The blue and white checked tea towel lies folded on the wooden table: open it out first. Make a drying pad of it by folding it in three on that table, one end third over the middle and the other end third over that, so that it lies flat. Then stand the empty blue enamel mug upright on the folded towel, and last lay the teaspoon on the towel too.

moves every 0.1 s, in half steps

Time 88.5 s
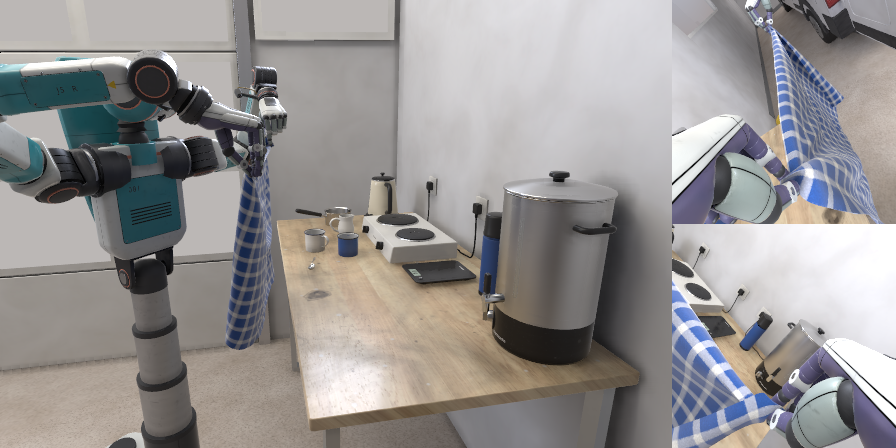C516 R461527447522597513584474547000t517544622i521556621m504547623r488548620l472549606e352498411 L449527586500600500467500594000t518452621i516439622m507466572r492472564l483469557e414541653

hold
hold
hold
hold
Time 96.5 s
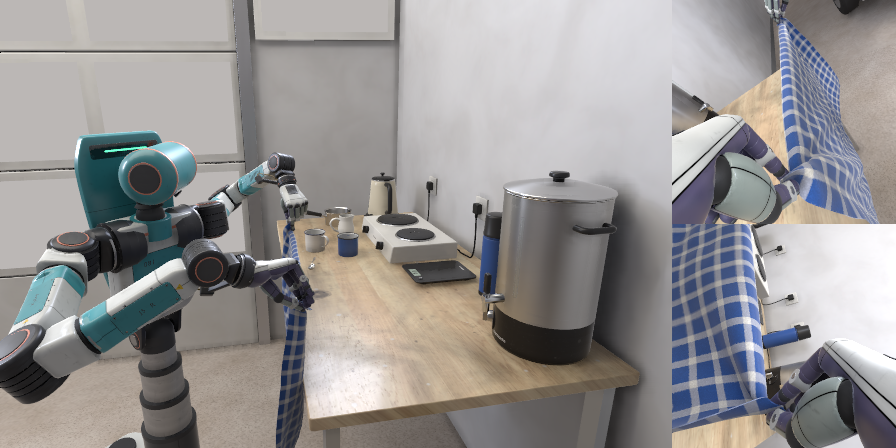C516 R482598450565575492545470584000t517544622i521557622m504547623r488548620l472549606e372599404 L463598590500600500454500589000t518452621i516439622m507466572r492472564l483469557e394587650

R533542496478484475500 L525538513502492499500i506531487
R533540495479486476500 L523534512502492499500
R522526495487492486500 L515522509
hold
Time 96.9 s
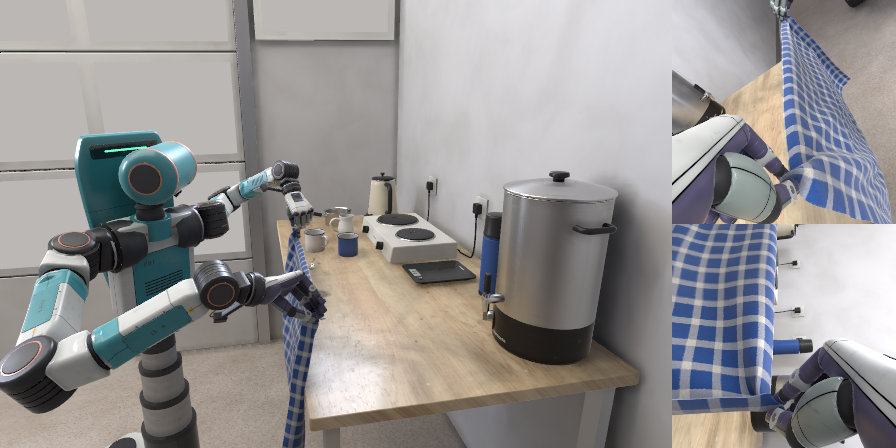C516 R487604450575565491533474591000t518544622i521557622m504548623r488548620l472549606e374606406 L467603591500600500451500587000t518451620i516438622m507466572r492472564l483469557e393588650

R503502492
R502502490497502499500
hold
hold
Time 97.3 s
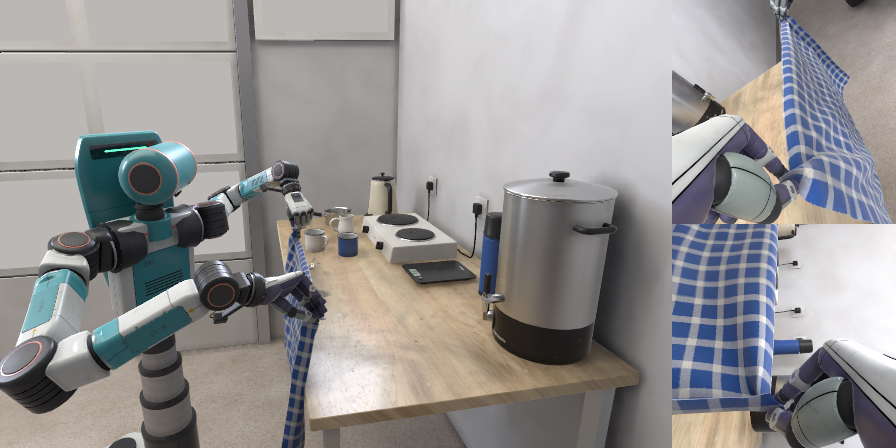C516 R487604450575565491533474591000t518544622i521558622m504548623r488548620l472549606e374606406 L466603591500600500451500587000t518451620i516438622m507466572r492472564l483469557e393588650

hold
hold
hold
hold
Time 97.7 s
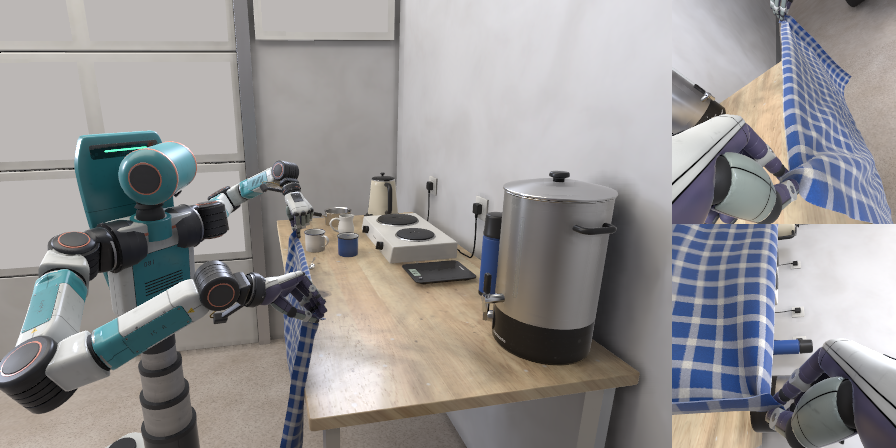C516 R487604450575565491533474591000t518544622i521558622m504548623r488548620l472549606e374606406 L466603591500600500451500587000t518451620i516438622m507466572r492472564l483469557e393588650

hold
hold
hold
hold
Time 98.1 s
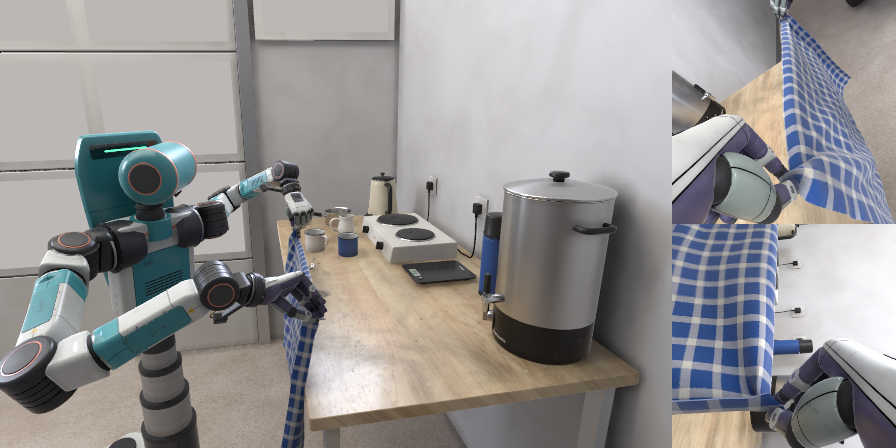C516 R487604450575565491533474591000t518544622i521558622m504548623r488548620l472549606e374606406 L466603591500600500451500587000t518451620i516438622m507466572r492472564l483469557e393588650

hold
hold
hold
hold
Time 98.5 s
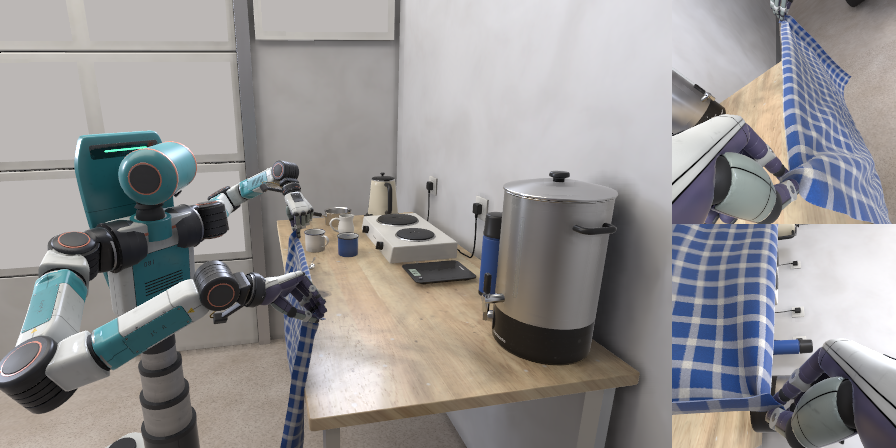C516 R487604450575565491533474591000t518544622i521558622m504548623r488548620l472549606e374606406 L466603591500600500451500587000t518451620i516438622m507466572r492472564l483469557e393588650

hold
hold
hold
hold
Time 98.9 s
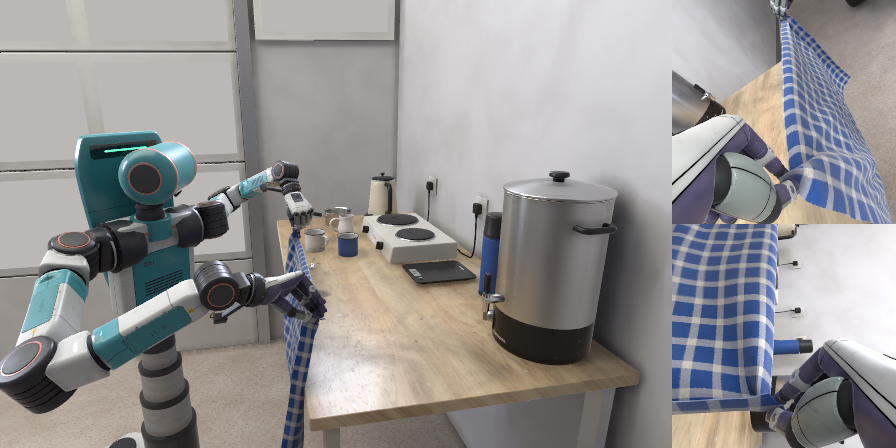C516 R487604450575565491533474591000t518544622i521558622m504548623r488548620l472549606e374606406 L466603591500600500451500587000t518451620i516438622m507466572r492472564l483469557e393588650

hold
hold
hold
hold
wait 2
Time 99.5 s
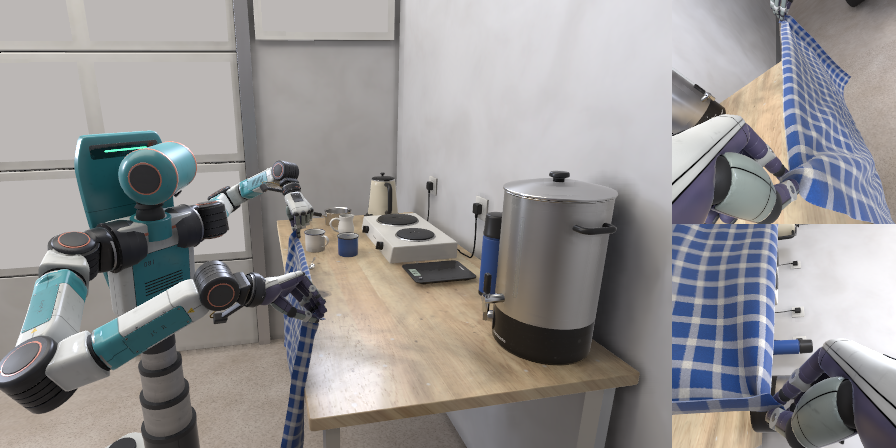C516 R487604450575565491533474591000t518544622i521558622m504548623r488548620l472549606e374606406 L466603591500600500451500587000t518451620i516438622m507466572r492472564l483469557e393588650

hold
hold
hold
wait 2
R515512494501488502500 L514512507500496500500
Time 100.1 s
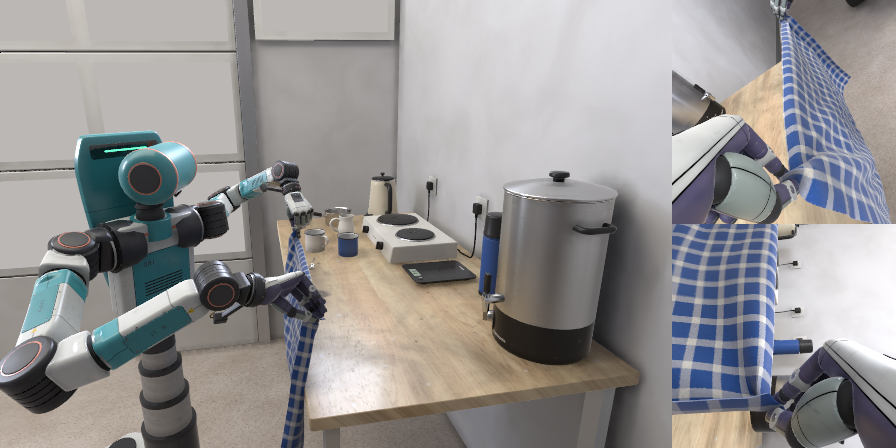C516 R487604450575565491533474591000t518544622i521558622m504548623r488548620l472549606e374606406 L466603591500600500451500587000t518451620i516438622m507466572r492472564l483469557e393588650

R528524494503476503500 L526522510500494500500
R535528496506472504500 L533528512503494501500
R533528496506470504500 L533528510503494501500
R530528498506470504500e551510528 L531528511502494499500
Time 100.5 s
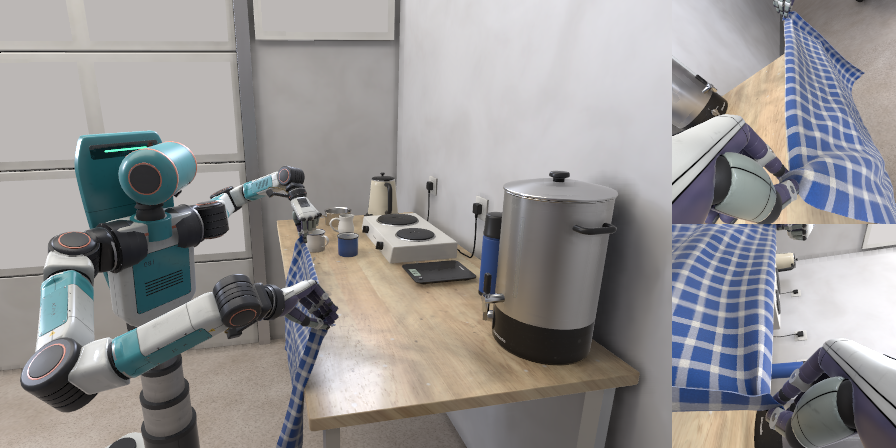C516 R493609451573568510514471595000t518544622i521558622m504548623r488548620l472549606e383609411 L472609593500600500448500586000t518451620i516438622m507466572r492472564l483469557e395588650

R532528499506470504500e555504531 L531528511502494499500
R532526499506470504500e562498536 L532528508500494500500
R533528501506470504500e566492541 L532528508500494500500
R533528501506470504500 L530528509502494499500
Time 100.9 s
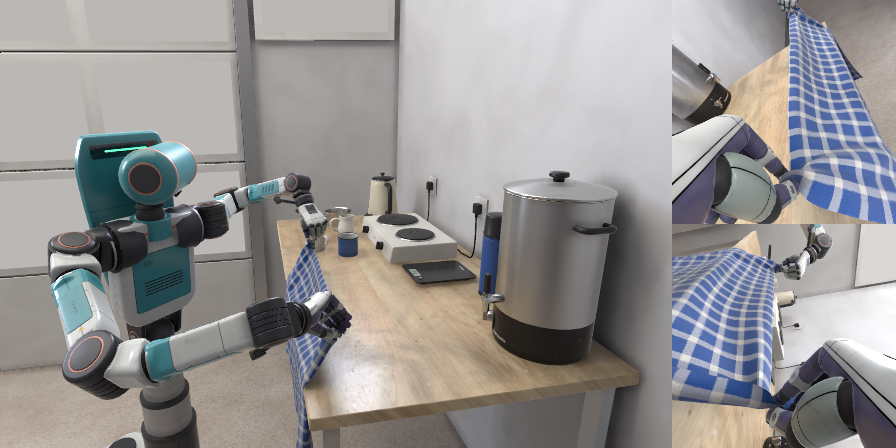C516 R500615453566569530493466594000t518544622i521558622m504548623r488548620l472549606e396609419 L479615594500600499446501584000t518451620i516438622m507466572r492472564l483469557e398588651

R531526502506472504500 L530526509502494499500
R518516501503484503500 L520516506
hold
R499502498500500500500
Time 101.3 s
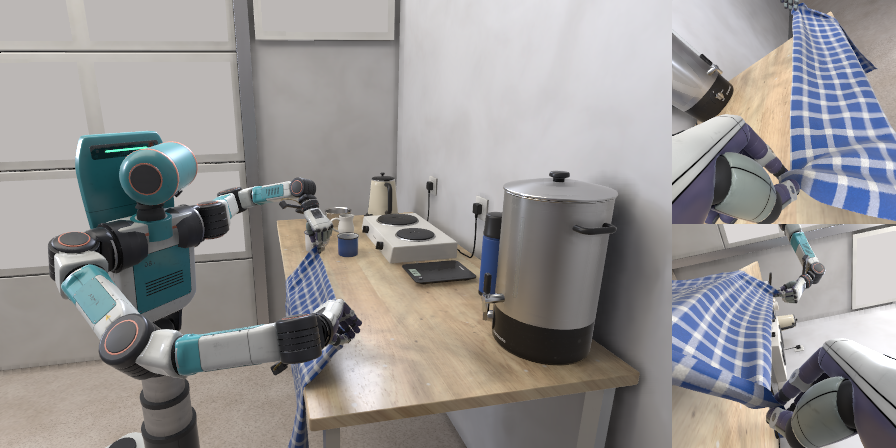C516 R503619454560569541481463591000t518545622i521558622m504548623r488548620l472549606e405606426 L483618595500600500444500583000t518451620i516438622m507466572r492472564l483469557e400588651

hold
hold
hold
R499500498
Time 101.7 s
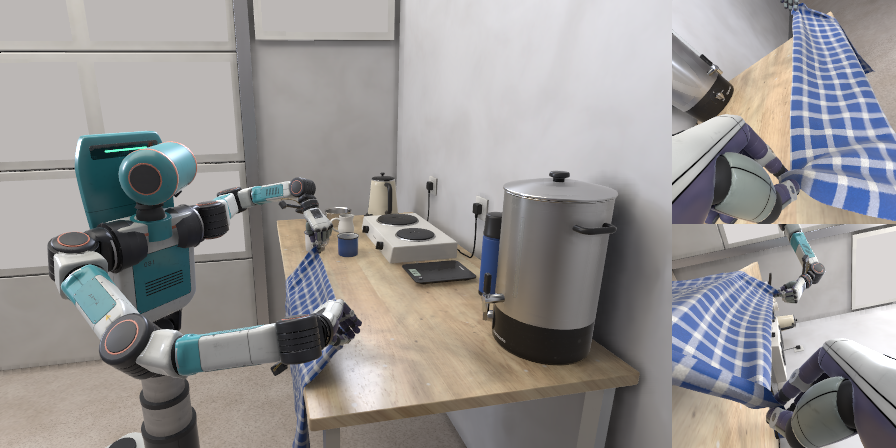C516 R504619454560569541481462591000t518545622i521558622m504548623r488548620l472549606e406606426 L482618595500600500444500583000t518451620i516438622m507466572r492472564l483469557e400588651

hold
hold
hold
hold
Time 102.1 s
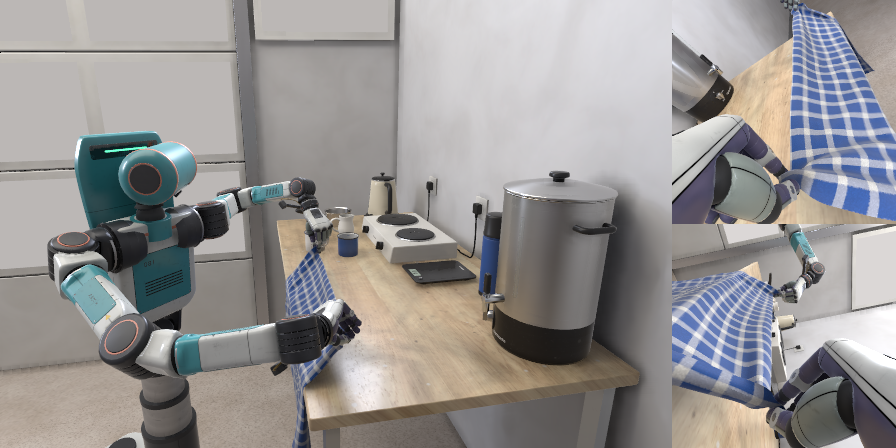C516 R504619454560569541481462591000t518545622i521558622m504548623r488548620l472549606e406606426 L482618595500600500444500583000t518451620i516438622m507466572r492472564l483469557e400588651

hold
hold
hold
hold
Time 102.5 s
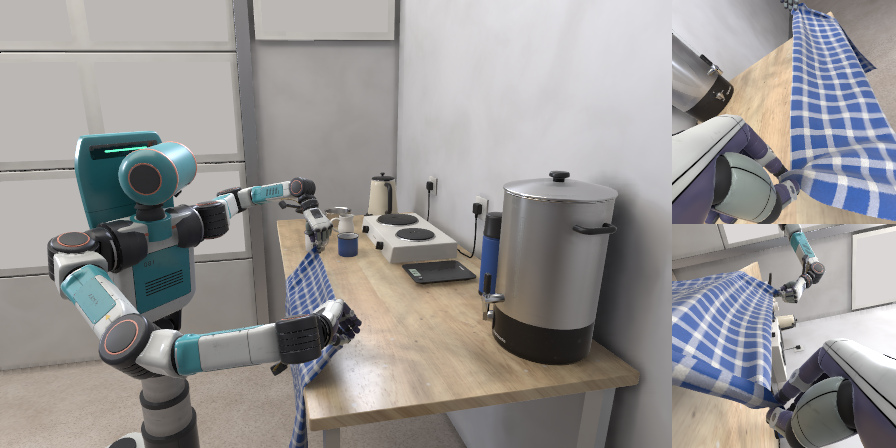C516 R504619454560569541481462591000t518545622i521558622m504548623r488548620l472549606e406606426 L482618595500600500444500583000t518451620i516438622m507466572r492472564l483469557e400588651

hold
hold
hold
hold
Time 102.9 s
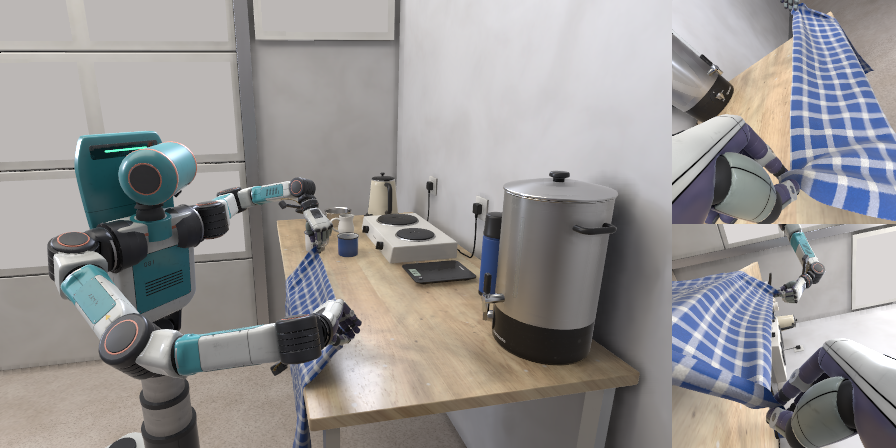C516 R504619454560569541481462591000t518545622i521558622m504548623r488548620l472549606e406606426 L482618595500600500444500583000t518451620i516438622m507466572r492472564l483469557e400588651

hold
hold
hold
hold
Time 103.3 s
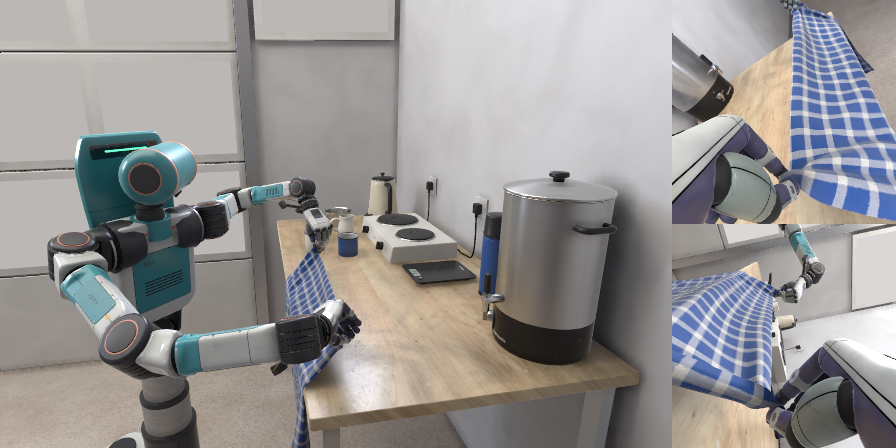C516 R504619454560569541481462591000t518545622i521558622m504548623r488548620l472549606e406606426 L482618595500600500444500583000t518451620i516438622m507466572r492472564l483469557e400588651

hold
hold
hold
hold
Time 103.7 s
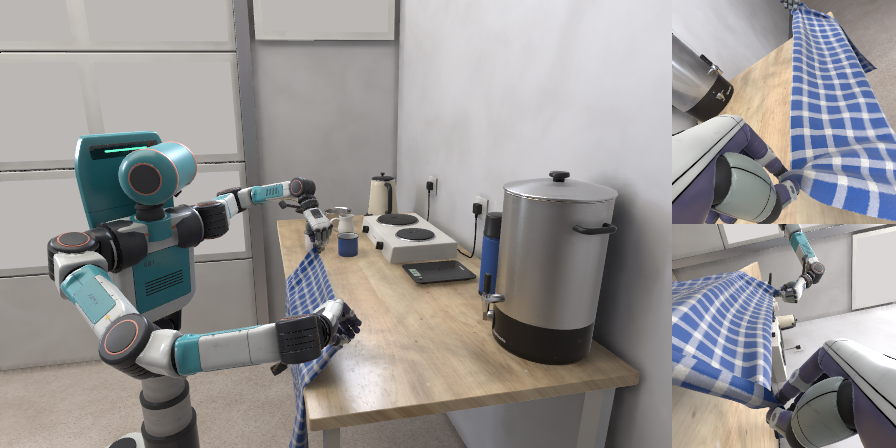C516 R504619454560569541481462591000t518545622i521558622m504548623r488548620l472549606e406606426 L482618595500600500444500583000t518451620i516438622m507466572r492472564l483469557e400588651

hold
hold
hold
hold
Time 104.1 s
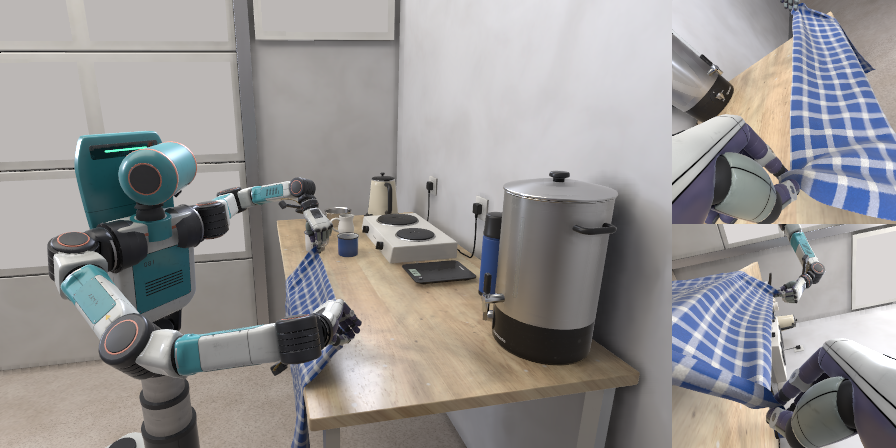C516 R504619454560569541481462591000t518545622i521558622m504548623r488548620l472549606e406606426 L482618595500600500444500583000t518451620i516438622m507466572r492472564l483469557e400588651

hold
hold
hold
hold
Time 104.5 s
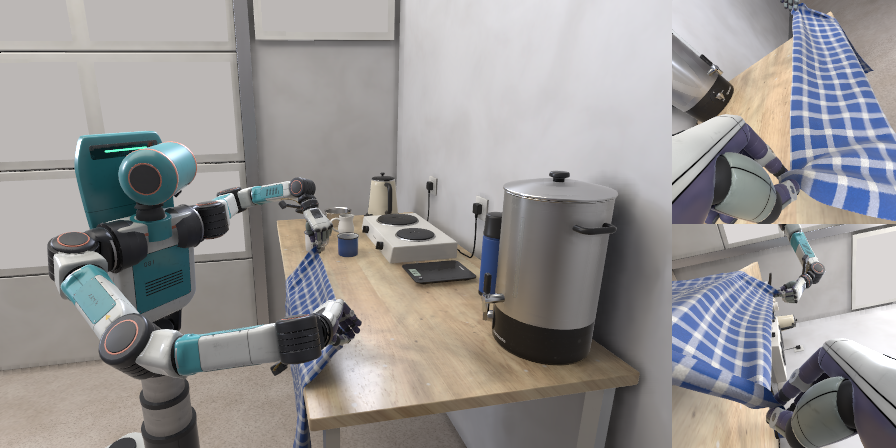C516 R504619454560569541481462591000t518545622i521558622m504548623r488548620l472549606e406606426 L482618595500600500444500583000t518451620i516438622m507466572r492472564l483469557e400588651

L502502504
R502512499e507530512 L502510504501498502500e496478500
R502530499e515564524 L503526503e490462498
R502550499e516582528 L503542503503498501500e491468493
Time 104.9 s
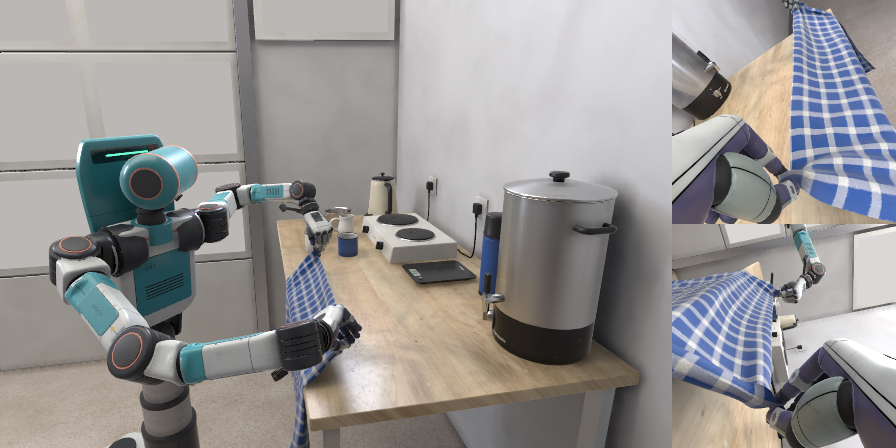C516 R504623454560569541481462591000t518545622i521558622m504548623r488548620l472549606e407612429 L483623595499600500444500583000t518451620i516438622m507466572r492472564l483469557e399584650

R501554497e516580526 L503552501e492482491
R499550498e513572520 L502548504e493496490
R499538498e512562512 L502538504e495506489
R500532500e511558510 L502534504e495512489
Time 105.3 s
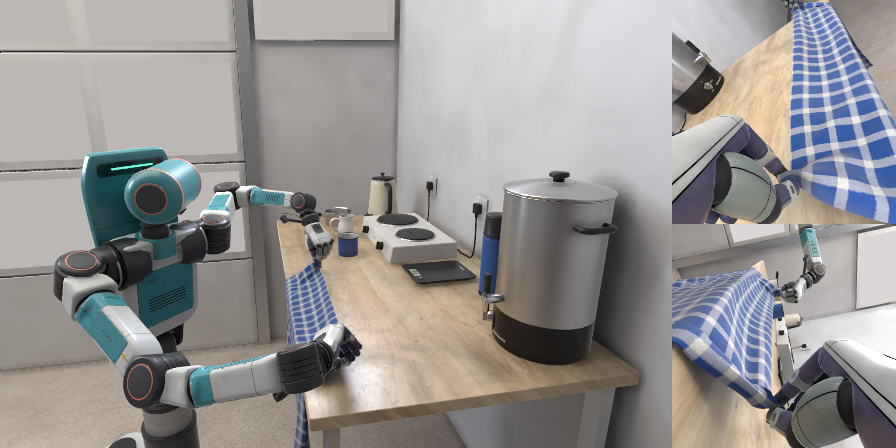C516 R504633454560569541481462591000t518545622i521558622m504548623r488548620l472549606e410629433 L483632594499600500443499582000t518451620i516438622m507466572r492472564l483469557e398583648

R500522500e513554510 L500526504e493516490
Re511532510 Le494504492
R498498501
hold
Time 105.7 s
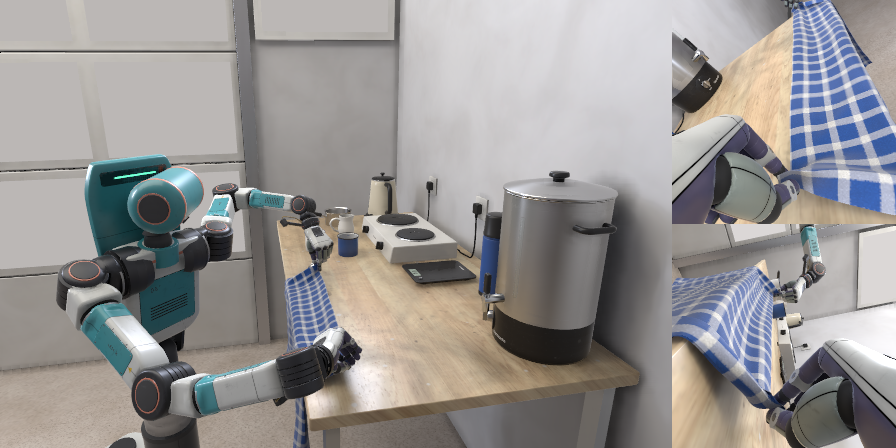C516 R503635454560569541482462591000t518545622i521558622m504548623r488548620l472549606e412636435 L482634595500600500443500582000t518451620i516438622m507466572r492472564l483469557e397585647

hold
hold
hold
hold
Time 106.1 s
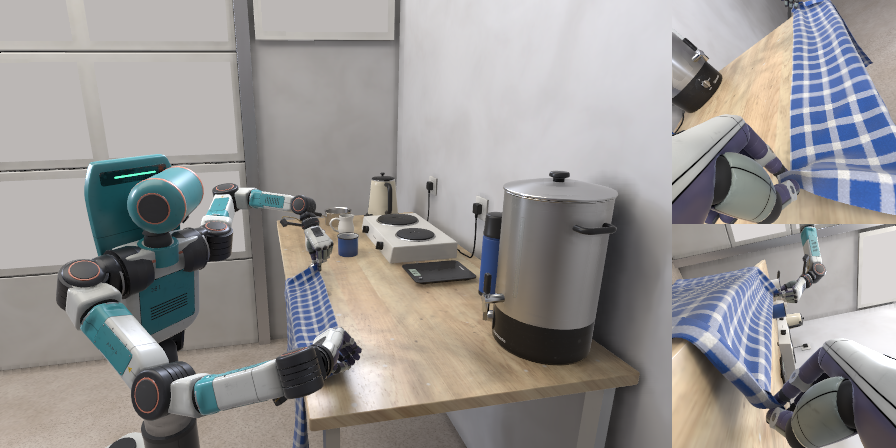C516 R503635454560569541482462591000t518545622i521558622m504548623r488548620l472549606e412636435 L482635595500600500443500582000t518451620i516438622m507466572r492472564l483469557e397584647

hold
hold
hold
hold
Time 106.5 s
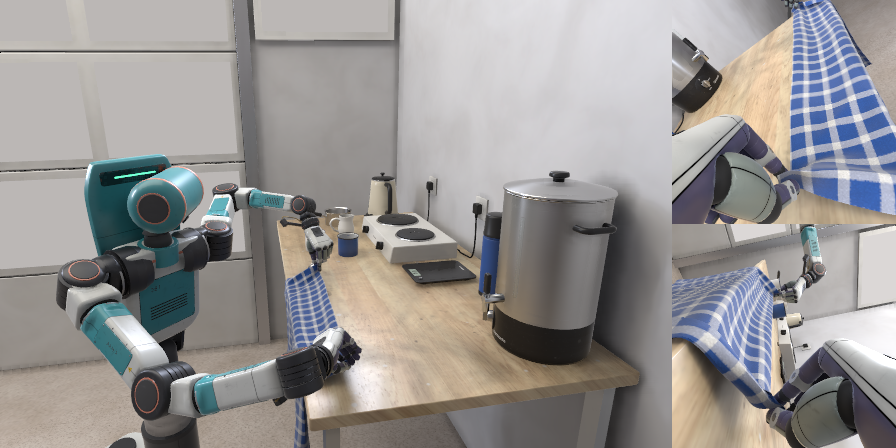C516 R503635454560569541482462591000t518545622i521558622m504548623r488548620l472549606e412636435 L483635595500600500443500582000t518451620i516438622m507466572r492472564l483469557e397584647

hold
hold
hold
hold
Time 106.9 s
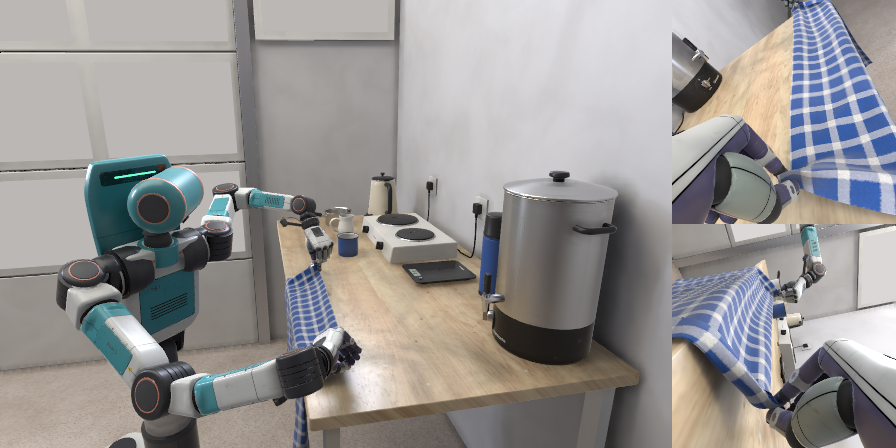C516 R504635454560569541482462591000t518545622i521558622m504548623r488548620l472549606e412636435 L483635595500600500443500582000t518451620i516438622m507466572r492472564l483469557e397584647

hold
hold
hold
R522500501499512498500 L528500503499496498500
R543500503499526498500 L554500505500494496500
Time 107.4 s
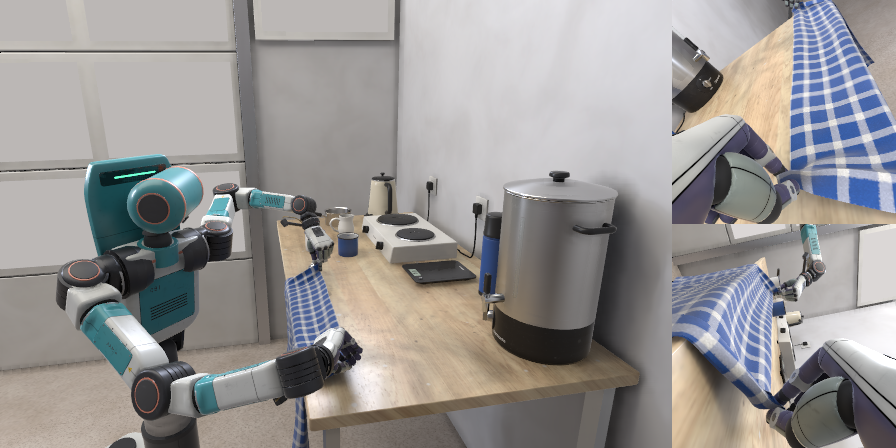C516 R505635454562569538485463591000t518545622i521558622m504548623r488548620l472549606e412636435 L484634595500600500443500582000t518451620i516438622m507466572r492472564l483469557e398585647

R551502506499530498500 L566502506499494494500
R550502504499532498500 L565502504499494494500
R550500504500532496500 L565502504499492494500
R552502504500532496500 L565502504500492496500
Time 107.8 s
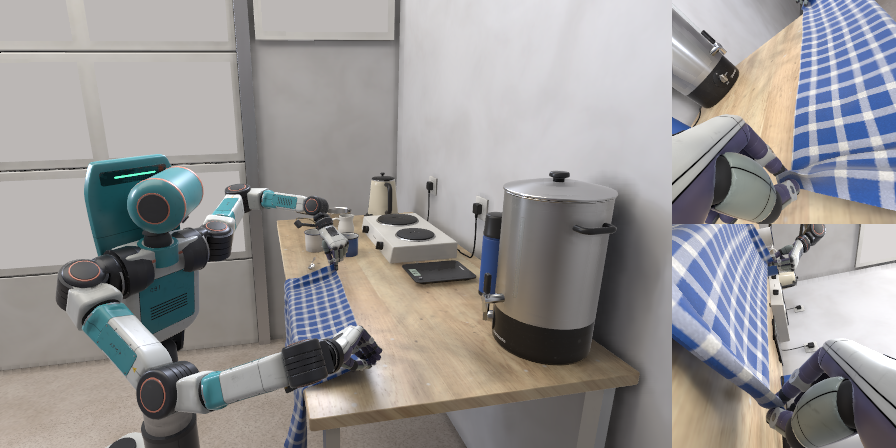C516 R516635455570568524505463593000t518545622i521558622m504548623r488548620l472549606e413638439 L498635595504600499439504579000t518451620i516439622m507466572r492472564l483469557e409585647

R553502505499532498500 L566504506502492495500
R551502506499532498500 L569504507501492493500
R548502505498526496500e510496513 L570504506499494494500
R547502503499518498500e513480505 L573506507500494491500
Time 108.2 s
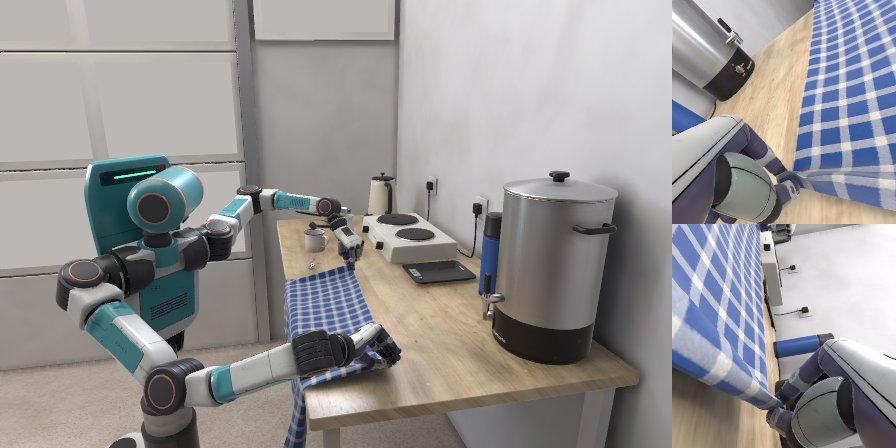C516 R527636456574567508524463590000t518545622i521558622m504548623r488548620l472549606e415638442 L513635596508600499436506577000t518451620i516439622m507466572r492472564l483469557e421586647

R547502503499516498500e515474500 L574508509500494491500
R545502504499516498500e516474502 L574510509500494491500
R545502504499516498500e518472505 L576510510500494491500
R545502504499516498500e519468509 L576508510500494491500
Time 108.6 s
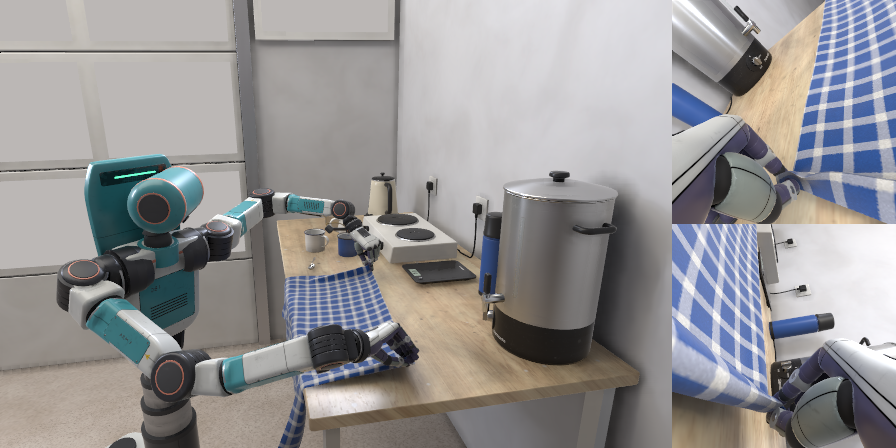C516 R537636457575567500533462586000t518545622i521558622m504548623r488548620l472549606e419632443 L529637597514599498434510575000t518451620i516439622m507466572r492472564l483469557e432589644

R545502504499516498500e521466513 L574510509501494493500t502472482
R545502504499514498500e525462517 L574510509501494493500
R547504503497514499500e526458524 L576510510502494490500
R547504503497516499500e529456531 L576510510502492490500
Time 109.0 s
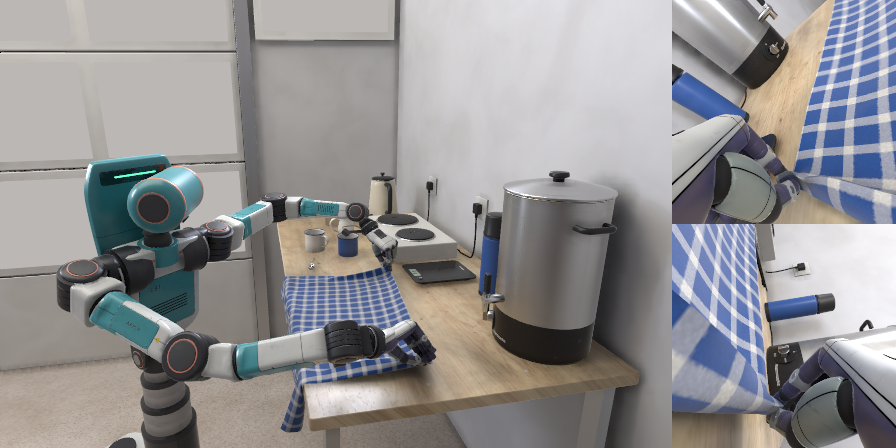C516 R548636458575566492542463583000t518545622i521558622m504548623r488548620l472549606e424623447 L545638599519598499433514572000t518451620i516439622m507466572r492472564l483469557e443593640

R547500503499516498500e534450542 L575510511500492491500
R542500501499516498500e536444552 L570508511500494491500
R526502500e523460538 L545506509
hold
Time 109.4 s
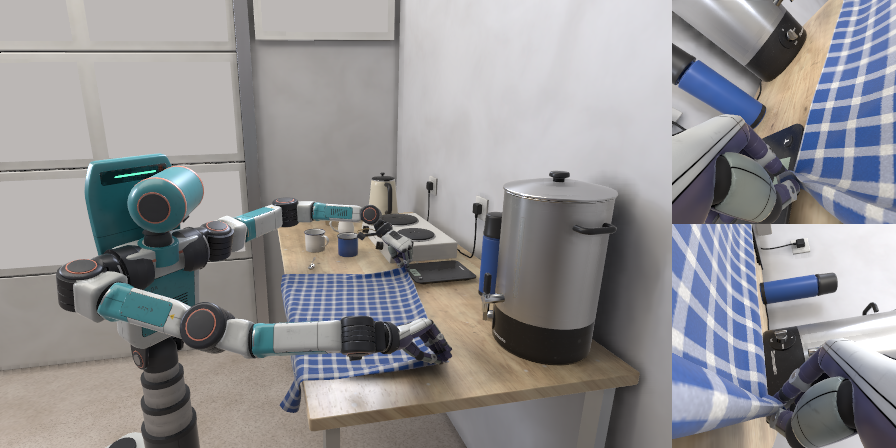C516 R556636460574566486549462579000t518545622i521558622m504548623r488548620l472549606e430613456 L559640600524597499431518570000t518451620i516439622m507466572r492472564l483469557e453596635

hold
hold
hold
R499502494
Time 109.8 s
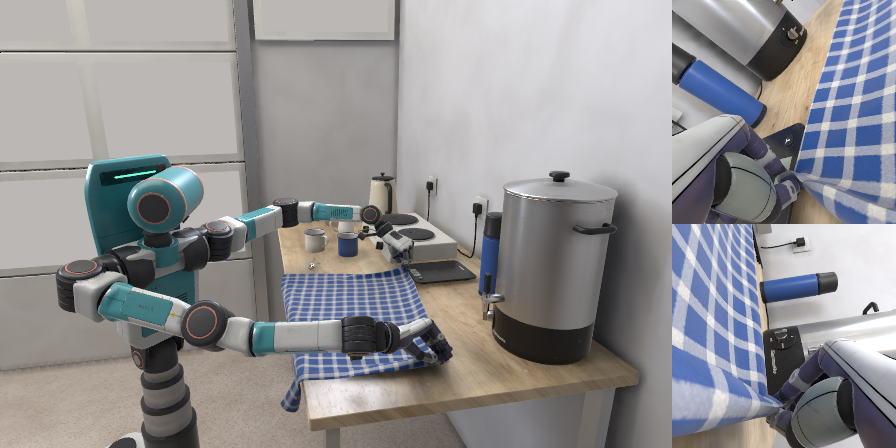C516 R556636459574566486549462579000t518545622i521558622m504548623r488548620l472549606e431613457 L559640600525597499431518570000t518451620i516439622m507466572r492472564l483469557e453596635

hold
hold
hold
hold
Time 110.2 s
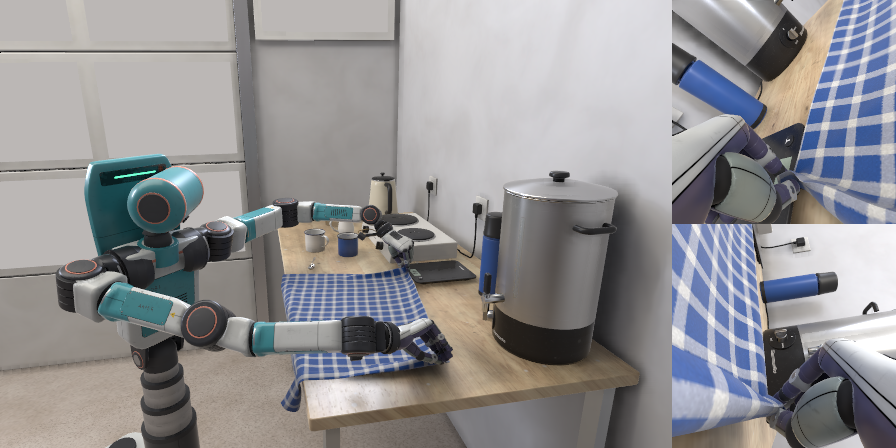C516 R556636459574565485549462579000t518545622i521558622m504548623r488548620l472549606e431613457 L559640600525597499431518570000t518451620i516439622m507466572r492472564l483469557e453596635

hold
hold
R500508496t502530481i499479491m501491495r500501500l500501500
R499514494t500515491i499490497m500502499r500506501l498507502
R500514496t498490499i501507501m499515500r499518501l499518502
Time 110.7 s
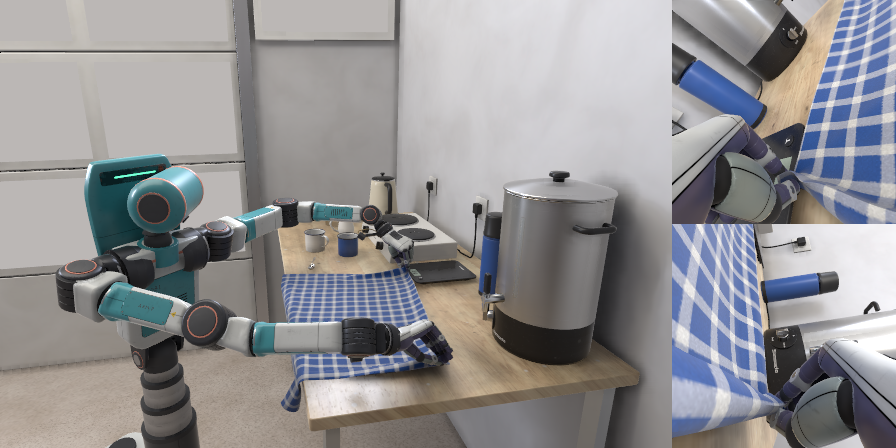C516 R556638459574565485549462579000t518545621i520559622m506549623r488550620l471551606e431613457 L559640600525597499431518570000t518451620i516439622m507466572r492472564l483469557e453596635

R498512496t497479501i501512501m499520500r499521500l500520501
R499508498t497477501i501513501m500518500r500514499l501513500 L502502504
Rt498485501r501507499l501507500
Rt499495500i500502499r501504499l501504500
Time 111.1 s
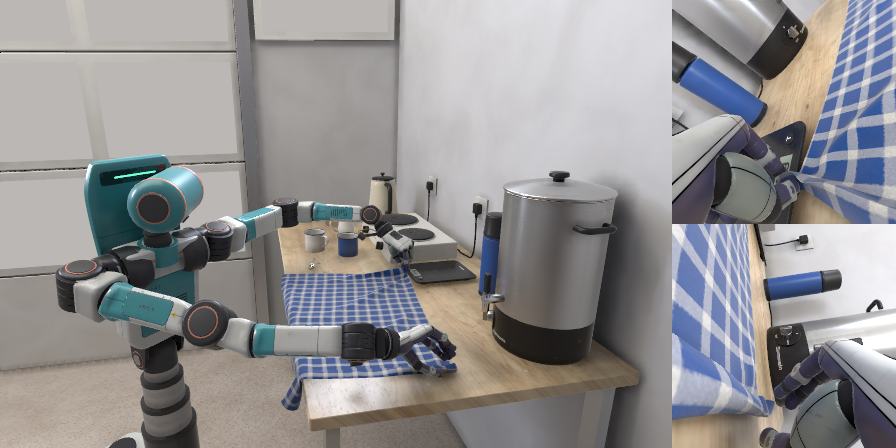C516 R556639458574565485549463579033t515524622i521572624m504570623r487569620l471571608e431613458 L559640600525597500431518570000t518451621i516439622m507466572r492472564l483469557e453596635

R499496503
R497486499t500501500e491500480
R493478499i500499500e487504466
R486474504e478510455
